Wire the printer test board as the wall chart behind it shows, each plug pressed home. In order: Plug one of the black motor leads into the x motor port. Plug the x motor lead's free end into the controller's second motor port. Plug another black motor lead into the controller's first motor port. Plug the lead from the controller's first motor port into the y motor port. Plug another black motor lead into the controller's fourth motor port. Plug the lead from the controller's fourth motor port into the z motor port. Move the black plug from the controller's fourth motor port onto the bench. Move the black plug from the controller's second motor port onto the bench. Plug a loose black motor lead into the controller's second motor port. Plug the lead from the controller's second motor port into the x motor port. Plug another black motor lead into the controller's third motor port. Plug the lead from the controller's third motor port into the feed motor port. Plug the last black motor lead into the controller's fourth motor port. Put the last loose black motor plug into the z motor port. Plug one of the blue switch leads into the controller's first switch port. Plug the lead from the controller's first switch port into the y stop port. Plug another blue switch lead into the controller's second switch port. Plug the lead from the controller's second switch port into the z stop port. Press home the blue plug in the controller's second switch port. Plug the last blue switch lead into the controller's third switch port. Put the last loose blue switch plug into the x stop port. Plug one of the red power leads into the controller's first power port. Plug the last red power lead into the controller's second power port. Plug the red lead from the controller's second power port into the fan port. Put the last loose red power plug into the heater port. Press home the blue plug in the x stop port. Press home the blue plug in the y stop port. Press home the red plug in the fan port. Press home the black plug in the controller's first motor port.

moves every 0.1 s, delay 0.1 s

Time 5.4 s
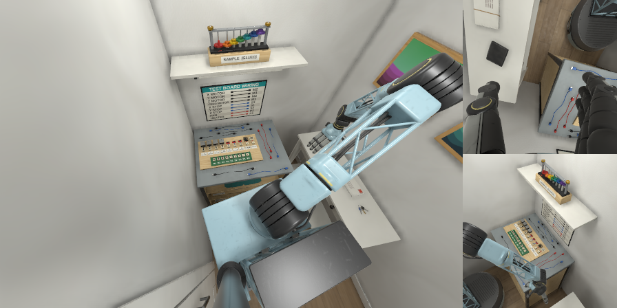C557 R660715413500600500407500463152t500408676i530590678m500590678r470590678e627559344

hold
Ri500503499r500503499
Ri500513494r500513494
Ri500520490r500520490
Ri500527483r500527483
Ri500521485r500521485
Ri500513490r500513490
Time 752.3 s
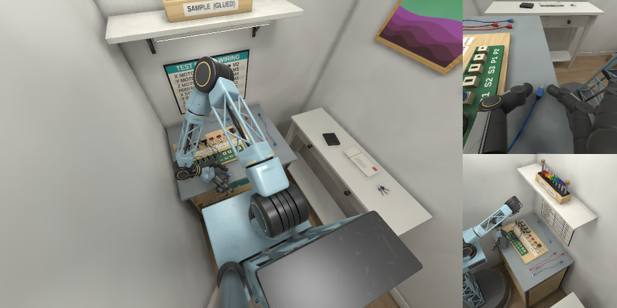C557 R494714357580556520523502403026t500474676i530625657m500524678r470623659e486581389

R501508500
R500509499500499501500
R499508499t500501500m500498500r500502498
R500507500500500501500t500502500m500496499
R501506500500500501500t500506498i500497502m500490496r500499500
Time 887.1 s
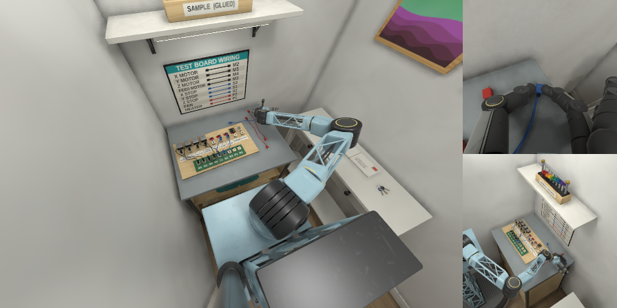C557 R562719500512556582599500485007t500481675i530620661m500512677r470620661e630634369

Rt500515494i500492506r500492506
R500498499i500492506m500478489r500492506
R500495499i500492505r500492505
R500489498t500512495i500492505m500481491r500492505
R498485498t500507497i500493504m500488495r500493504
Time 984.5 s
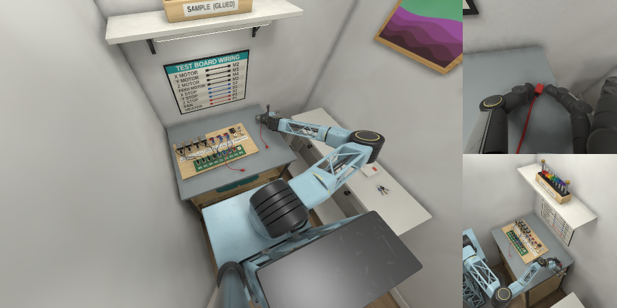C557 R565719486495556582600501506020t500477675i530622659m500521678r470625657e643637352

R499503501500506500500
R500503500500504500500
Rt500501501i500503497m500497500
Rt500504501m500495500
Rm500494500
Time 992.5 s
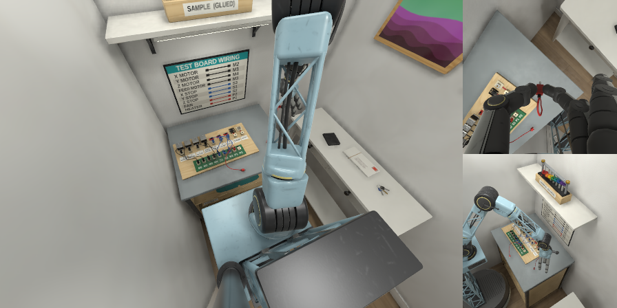C557 R577653441502599512585504448009t500483675i530607671m500515678r470595677e535515348

R504477474494507504500
R504480472495506504500
R504483469495506503500
R503485467496506502500
R501488465497507502500
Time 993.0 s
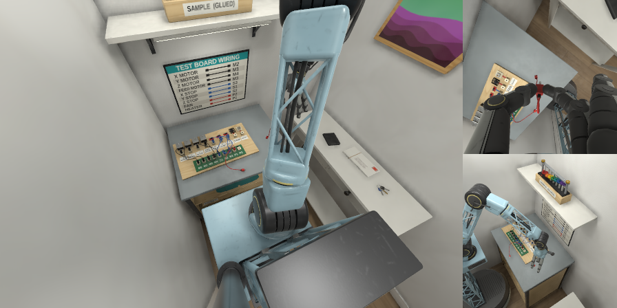C557 R579642426498600503578504438009t500483675i530607671m500515678r470595677e536509336

R500491464498507502500
R498495464498506501500
R494498465498505500500
R491501465499505500500
R489504465499505500500t500513495m500476488
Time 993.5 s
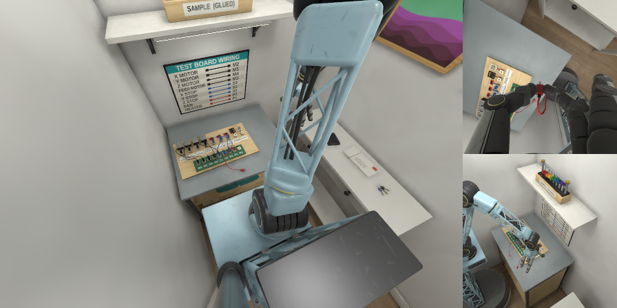C557 R578639408496600502571504429009t500483675i530607671m500515678r470595677e537503321

R486507466500505500500t500507498m500483493r500499500
R483510470500505499500t500506498m500486494
R480511474500504499500t500505498m500487495
R480511479500502499500t500506498
R481509482500501499500
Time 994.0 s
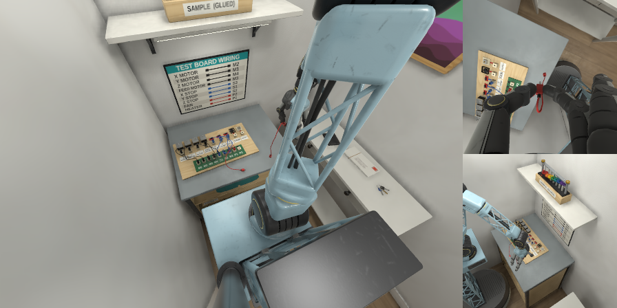C557 R570643394497600503565504424010t500482676i530607671m500515678r470594677e538500310

R485507487500501499500
R488505491
hold
hold
hold
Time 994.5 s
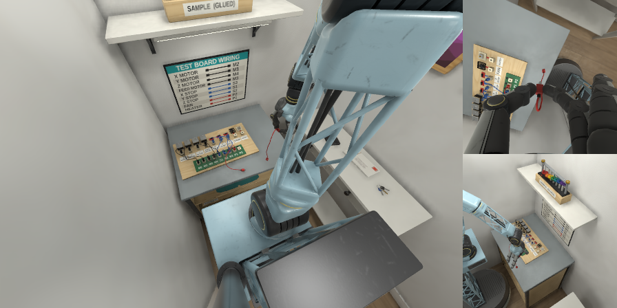C557 R564646388498600503564503423010t500481676i530607671m500515678r470594677e538499304

hold
R499500500
hold
hold
hold
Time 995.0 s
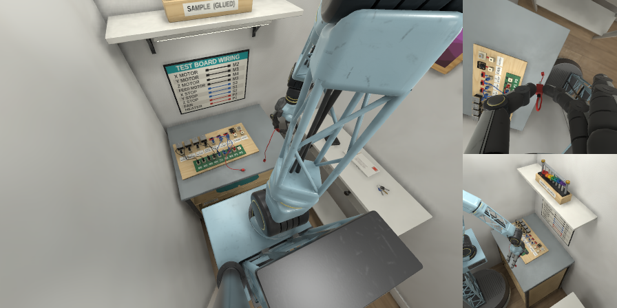C557 R563646388498600503564503423010t500481676i530607671m500515678r470594677e538499304

hold
hold
hold
hold
hold
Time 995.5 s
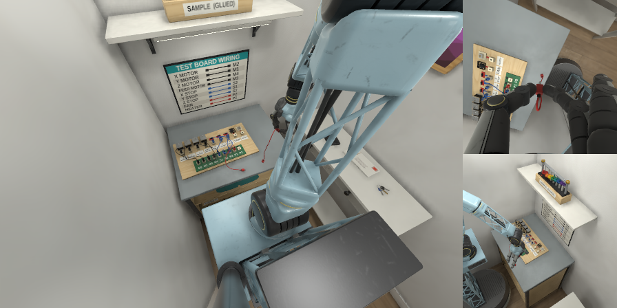C557 R563646388498600503564503423010t500481676i530607671m500515678r470594677e538499304

hold
hold
hold
hold
hold
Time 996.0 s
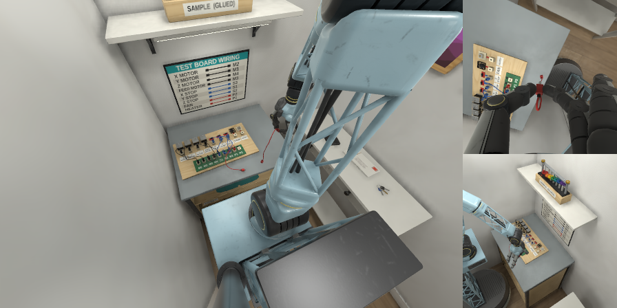C557 R563646388498600503564503423010t500481676i530607671m500515678r470594677e538499304

hold
hold
hold
hold
hold
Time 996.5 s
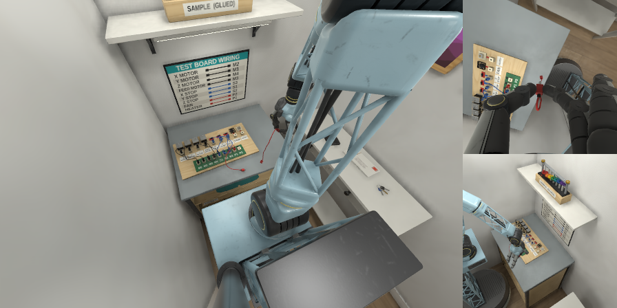C557 R563646388498600503564503423010t500481676i530607671m500515678r470594677e538499304

hold
hold
hold
hold
hold
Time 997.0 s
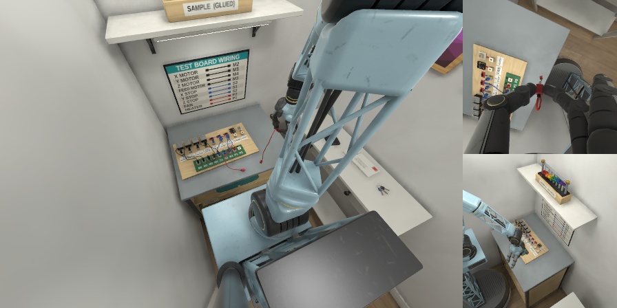C557 R563646388498600503564503423010t500481676i530607671m500515678r470594677e538499304

hold
hold
hold
hold
hold
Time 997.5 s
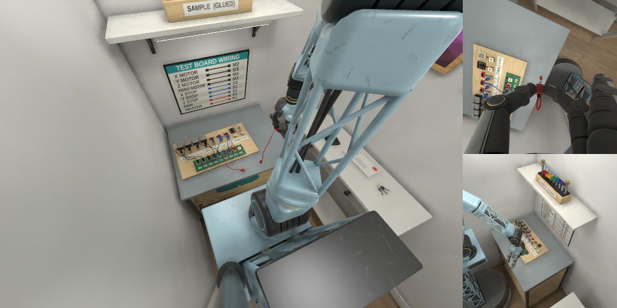C557 R563646388498600503564503423010t500481676i530607671m500515678r470594677e538499304

hold
hold
hold
hold
hold
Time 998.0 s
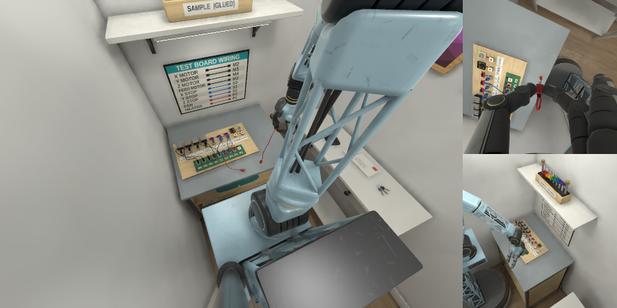C557 R563646388498600503564503423010t500481676i530607671m500515678r470594677e538499304

hold
hold
hold
hold
hold
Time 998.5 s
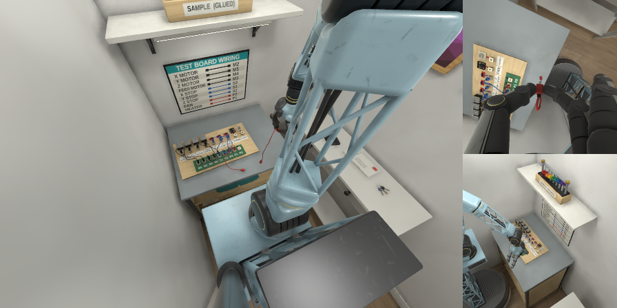C557 R563646388498600503564503423010t500481676i530607671m500515678r470594677e538499304

hold
hold
hold
hold
hold
hold
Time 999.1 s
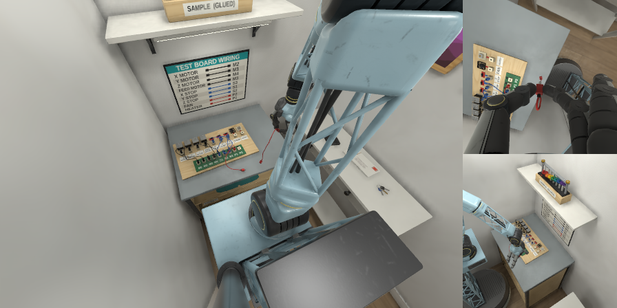C557 R563646388498600503564503423010t500481676i530607671m500515678r470594677e538499304

R498504500500500501500
R495508499499501502500
R492514498499502503500
R490518498498502503500
R489520496498503502500
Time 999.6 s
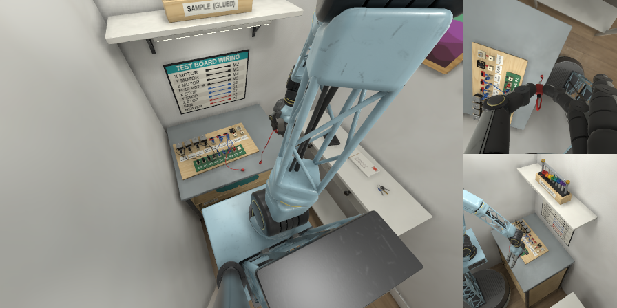C557 R561650387496600502563504422010t500481676i530607671m500515678r470594677e537500307

R488521495499503502500
R487521494499503502500
R487520495499502502500t500508497m500486494r500501500
R485518497499502502500t500507498m500488495
R484517497499502502500
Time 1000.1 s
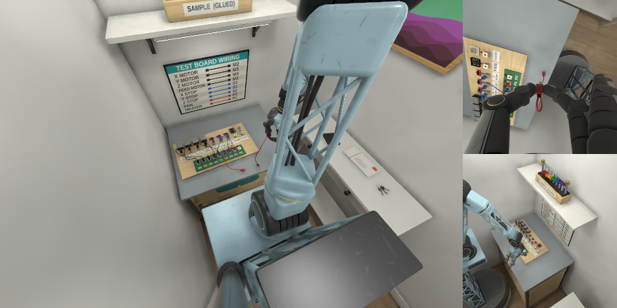C557 R554662385492600499559504419010t500481676i530607671m500515678r470594676e534503318

R485517497499503503500t500508497m500486494
R485518499498503504500t500507498m500488495
R486519501498503504500t500508497m500486494
R485520503498503505500t500509497m500484493
R485519504497503505500t500508497m500486494
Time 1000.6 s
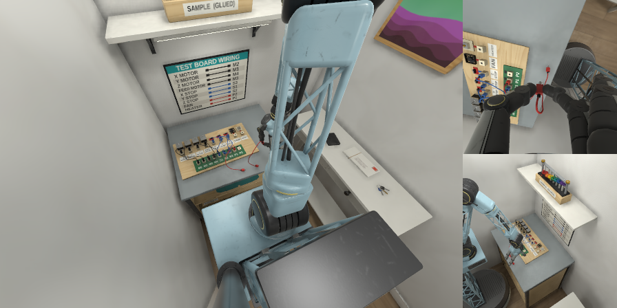C557 R546671384487599497554504416010t500481676i530607671m500515678r470595677e531506329

R486518506497503506500t500509497m500484493
R485517508497502506500t500511496m500481492
R484517509497502507500t500509497m500484493
R483516512497502507500t500511496m500482492
R484515514497503507500t500513495m500479490
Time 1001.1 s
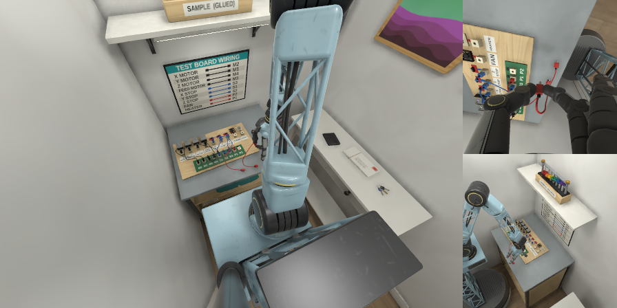C557 R539680387478597492551504414010t500482676i530607671m500515678r470595677e531512341

R486514515497503507500t500514494m500477489
R487514515497502508500t500516493m500474487
R487515516497502509500
R487516517496502509500
R487515517496502509500t500515494
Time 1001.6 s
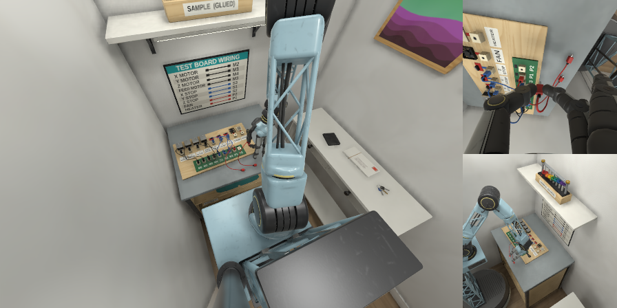C557 R531687395465593487546505411009t500482675i530607671m500514678r470595677e533520355

R488515516496502509500
R488516515497502509500
R488517514497502508500
R487519513497501508500
R488519511497501508500t500513495m500477489
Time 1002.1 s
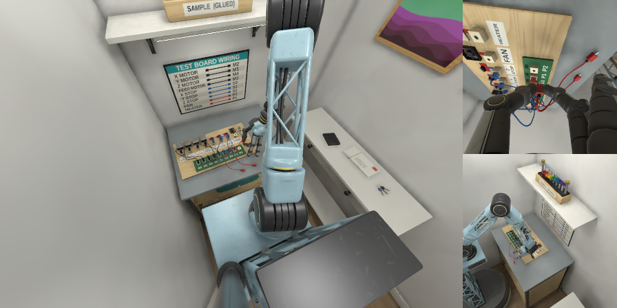C557 R523695403451585482543505410009t500482675i530607671m500514678r470595677e537532370

R490518506498501506500t500514494m500475488
R492515500t500515494m500474487
R493511497500501502500
R495508497t500510496m500481491r500499500
R498505499t500505498m500488495
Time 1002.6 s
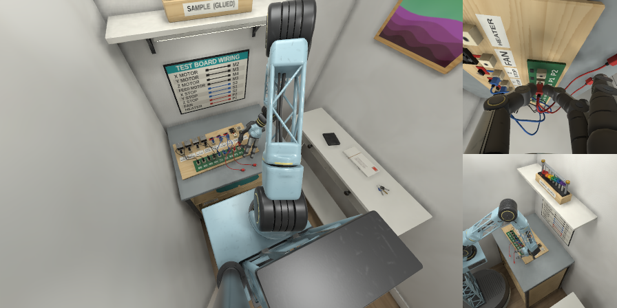C557 R518704405444580479541505409009t500482675i530607671m500514678r470595677e540541379

hold
Rt500506498
Rr500501500
hold
hold
